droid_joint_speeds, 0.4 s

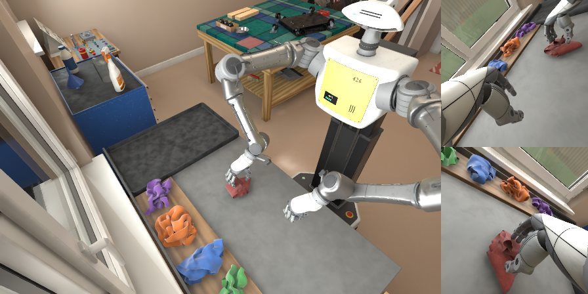R joints 94 34 -122 105 -139 59 -47, 572 -132 57, 1 3 -100, 97 -25 1, 54, tips 13 16 134, 25 86 136, 7 85 135, -11 86 131. L joints 84 65 -124 126 8 -37 99, 542 176 132, 0 0 -100, -87 50 0, 23, tips 14 -23 134, 17 -79 136, 7 -47 80, -11 -44 72. Torso joints 778. Base. Camera 1027 450 1061, -37 -59 -72, -81 59 -7

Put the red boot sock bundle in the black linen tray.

[-0.05, -0.06, -0.01, -0.09, 0.02, -0.01, -0.04, 0.53, 0.000, 0.004, 0.000, 0.000, -0.005, 0.000, 0.000, 0.000, 0.000, -0.001, 0.001, 0.000, 0.00, 0.00, 0.00, 0.00, 0.00, 0.00, 0.00, 0.77, 0.000, 0.000, 0.000, 0.000, 0.000, 0.000, 0.000, 0.000, 0.000, 0.000, 0.000, 0.000, 0.000, 0.000, 0.000, 0.000]
